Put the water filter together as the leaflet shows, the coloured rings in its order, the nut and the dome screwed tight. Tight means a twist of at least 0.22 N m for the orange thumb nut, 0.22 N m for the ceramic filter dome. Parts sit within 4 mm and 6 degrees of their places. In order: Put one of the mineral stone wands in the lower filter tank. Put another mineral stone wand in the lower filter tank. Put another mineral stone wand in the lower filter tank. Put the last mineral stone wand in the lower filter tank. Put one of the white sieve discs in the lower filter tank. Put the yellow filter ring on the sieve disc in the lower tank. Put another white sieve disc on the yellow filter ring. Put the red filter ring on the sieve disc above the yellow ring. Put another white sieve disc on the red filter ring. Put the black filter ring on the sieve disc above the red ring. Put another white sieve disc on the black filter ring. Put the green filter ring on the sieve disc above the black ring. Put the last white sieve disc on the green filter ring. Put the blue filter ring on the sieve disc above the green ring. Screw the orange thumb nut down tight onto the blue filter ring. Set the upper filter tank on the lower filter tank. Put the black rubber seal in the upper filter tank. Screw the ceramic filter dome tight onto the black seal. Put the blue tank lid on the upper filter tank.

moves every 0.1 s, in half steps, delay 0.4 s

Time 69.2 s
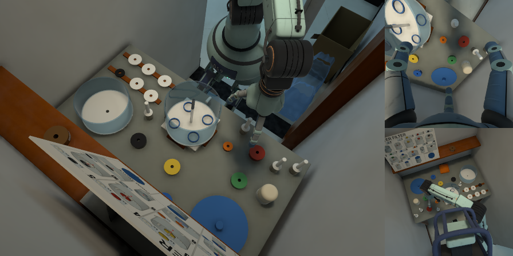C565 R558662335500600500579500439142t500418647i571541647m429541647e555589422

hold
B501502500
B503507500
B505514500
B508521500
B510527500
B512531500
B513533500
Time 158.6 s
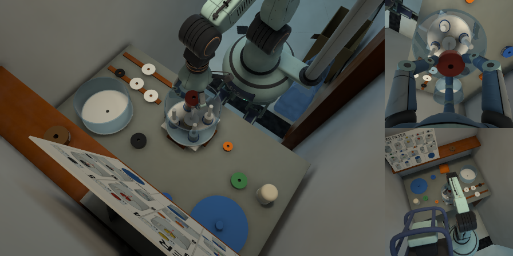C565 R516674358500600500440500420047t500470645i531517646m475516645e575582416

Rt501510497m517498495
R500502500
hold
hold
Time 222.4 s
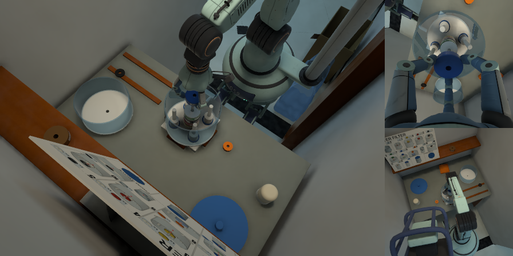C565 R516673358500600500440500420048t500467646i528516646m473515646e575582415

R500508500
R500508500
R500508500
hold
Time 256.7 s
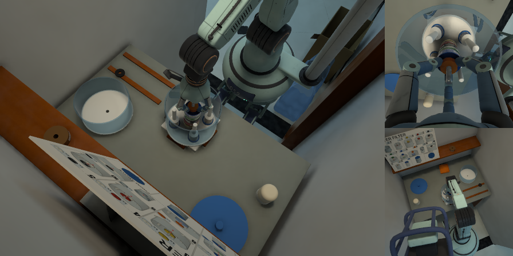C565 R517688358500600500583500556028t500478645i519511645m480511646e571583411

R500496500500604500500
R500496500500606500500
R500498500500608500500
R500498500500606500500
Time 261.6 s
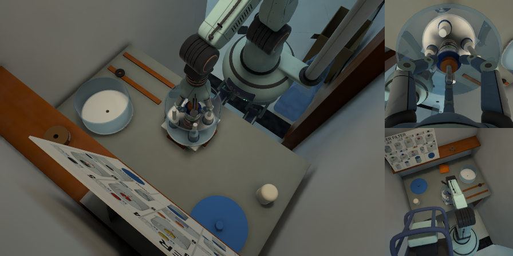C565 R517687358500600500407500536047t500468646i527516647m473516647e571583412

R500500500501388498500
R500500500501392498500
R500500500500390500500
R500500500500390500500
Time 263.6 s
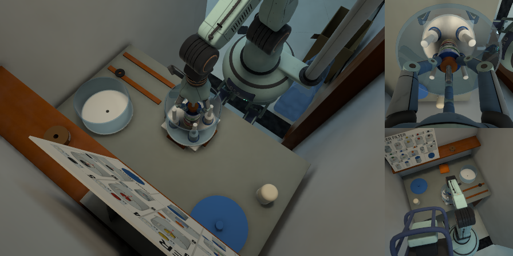C565 R517687358500600500586500551032t500476647i521513647m479512648e571583412

R500498500500508500500m533482476
R500498500500546500500
R500498500500586500500t500526486i468481477
R500498500500606500500
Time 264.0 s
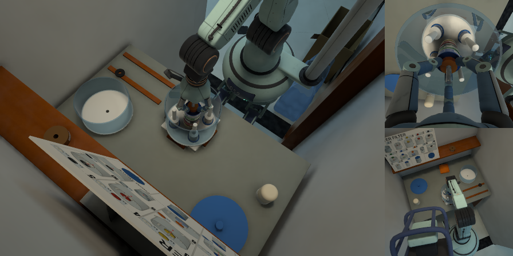C565 R517688358500600500584500555028t500478646i519512646m481511646e571583411

R500498500500610500500
R500498500500608500500
R500498500500610500500
R500498500500610500500
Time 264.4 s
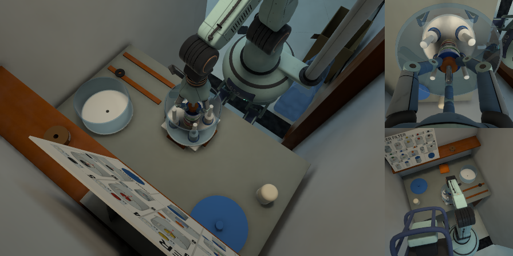C565 R517688358500600500599500515028t500478646i519511646m481511646e571583411

R500498500500610500500
R500498500500608500500
R500498500500608500500
R500498500500610500500
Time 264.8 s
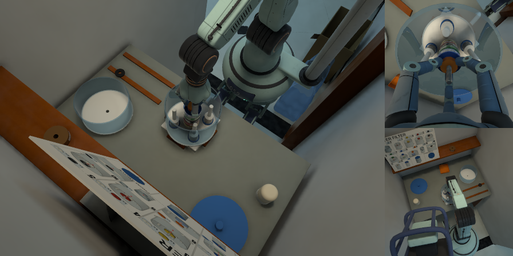C565 R517688358500600500579500438028t500478646i519511646m481511646e571583411

R500498500500608500500
R502498501500608500500
R502498501500608500500
R500498500500610500500
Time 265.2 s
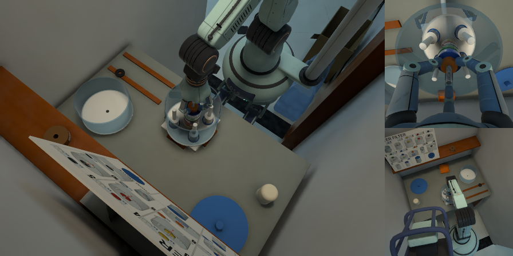C565 R517688358500600500508500400028t500478646i519511646m481511646e571583411

R501498498500608500500
R501498498500590500500t500521489i471485480m527483481
R501496498500574500500
R501498498500566500500t500524487i468484477m529480478
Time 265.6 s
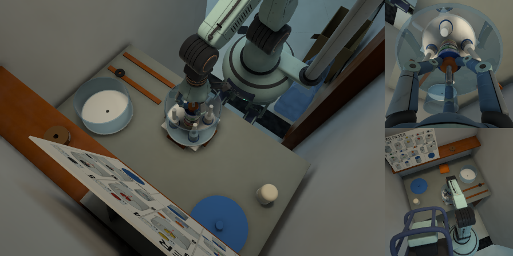C565 R517688358500600500434500425028t500478646i520511646m482512646e571583412

R501498498500566500500
R501498498500564500500
R501498498500562500500
R501498498500564500500
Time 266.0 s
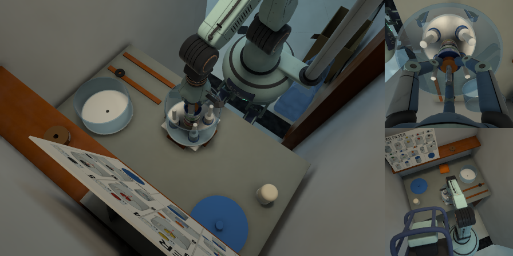C565 R517688358500600500402500479026t500479645i519509645m483512645e571583411

R501498498500562500500t500525486i466485476m529478477
R501498498500548500500
R499498497500532500500
R499498497500524500500i464486476m528476477
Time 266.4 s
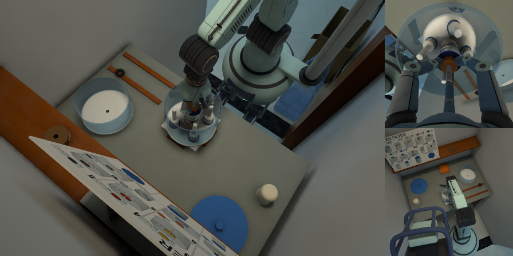C565 R517688358500600500404500526028t500478646i521509646m483513646e571583411

R499498497500522500500
R500500500500496500500
hold
hold
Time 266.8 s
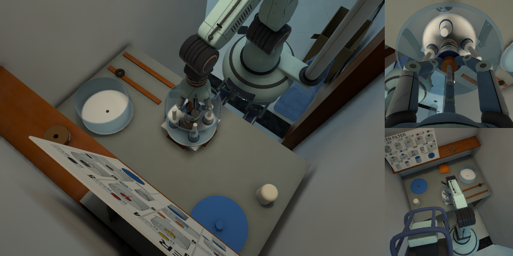C565 R517688358501600500417500555028t500478646i521509646m483513646e571583411

hold
Ri464486476m528476477
R500500500500506500500
R500500500500526500500
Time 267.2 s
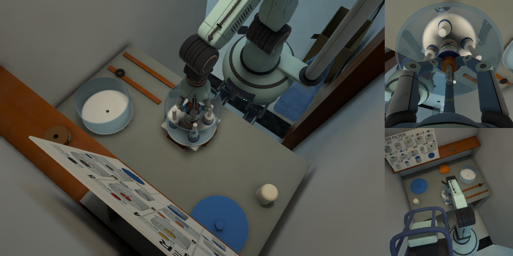C565 R517688358501600500416500555028t500478646i520510646m483512646e571583411

R500500500500544500500
R500500500500534500500
R500500500500516500500
hold
Ri463487476m527474477
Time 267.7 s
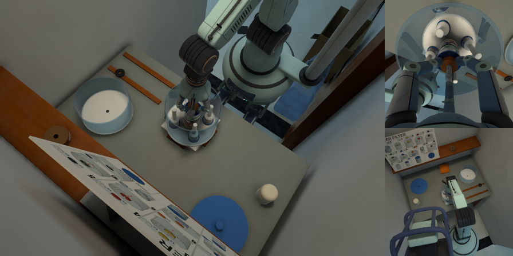C565 R517688358501600500427500568028t500478646i521510646m483512646e571583411

hold
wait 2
R500502500t501525486i463488475
hold
hold
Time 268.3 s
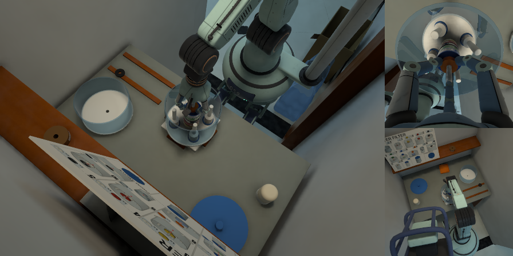C565 R517688358501600500431500572028t500478646i521510646m483512646e571583411

R500502500500498500500t500513494i480492490m516487491
R500502500500494500500t500500501i500500501m501500500
R500502500500490500500t500498500i502501500m498501500
R500502500500486500500t500496500i503502500m497502500
R498502499500484500500t500493500i506504500m492504500
R498500499500486500500m493503500
R500500500500492500500i504504501m494502501
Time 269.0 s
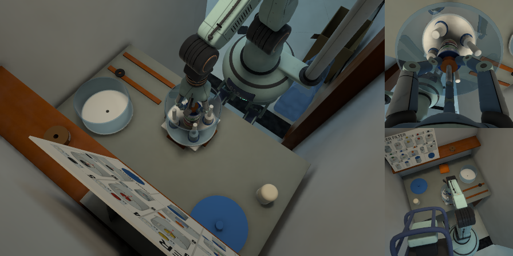C565 R517688358500600500427500569030t500477646i522510646m482513646e571583411

Rt500498501
Rt500499500
Rt500499500
R500496500
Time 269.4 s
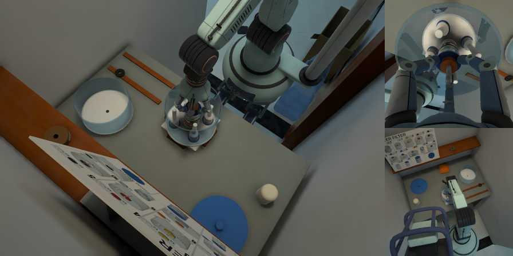C565 R517688358500600500421500561044t500470646i527514646m475516646e571583411

R500478500
R500458500
R500440500
R497434501500498500500t500496500i503502500m496501500
R482446503501492498500
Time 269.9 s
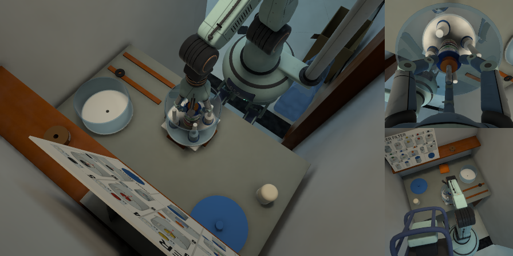C565 R517686358500600500421500561047t500469647i527515647m473516647e571583412

R459464505501484498500t500495500i504503500m495502500
R434486508500476500500t500486500i513508500m487507500
R415502511500472500500t500495500i505503500m495503500
R403512512502466501500t500486500i512507500m487507500
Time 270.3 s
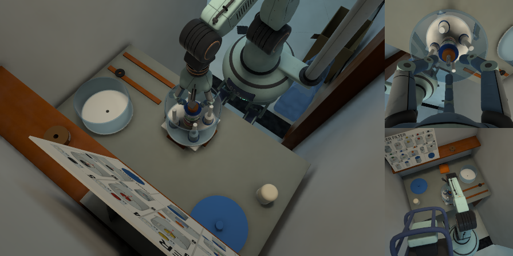C565 R516673358500600500419500559052t500466647i529517647m471517647e574582415

R401518511501464503500t500496500i504502500m496503500
R400522513499464502500t500485500i514508500m486508500
R400524513499464502500t500496500i505503500m496503500
R401524511501464503500t500486500i513508500m487507500
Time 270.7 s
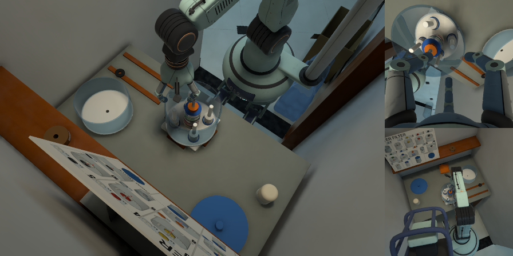C565 R499672360501600500409501541071t500456647i538522647m462522647e566585408

R404524510501464503500t500477499i519511499m481511499
R403526512499464502500t500477500i522513499m478513499
R399530514499464502500t500485500i516509499m484510499
R399532514501468503500t500494500
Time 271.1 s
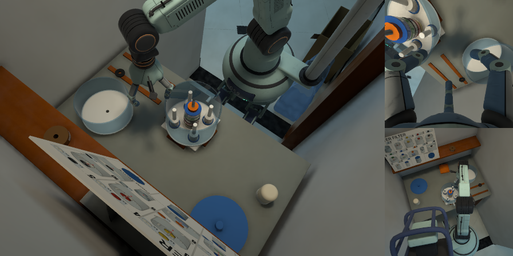C565 R477677363501600500401501516095t500444647i548528647m452528647e551591402

R403536512501472503500t500494500
R411542510499478502500t500496499
R425544510499486502500t500499500
R452538505501494503500t500501500
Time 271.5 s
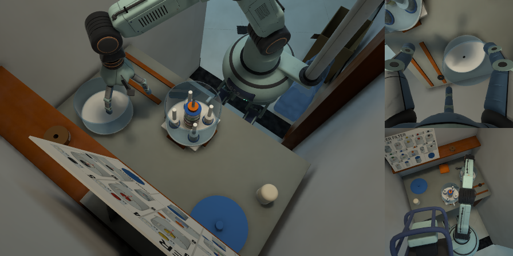C565 R456683366501600500401501489142t500421647i570541646m430541647e534601398

R475532503
R490516501
R497506501
hold
